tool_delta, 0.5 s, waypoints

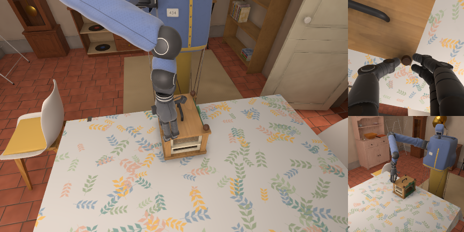R -32 581 460, -1 100 0, 40 1 -92, 29, tips 0 -26 177, 15 25 178, -15 25 178. Base. Camera 785, 0 73 68, 100 0 0

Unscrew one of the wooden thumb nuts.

R500499512499499499471t500530487i500476491m500476492 B500500500
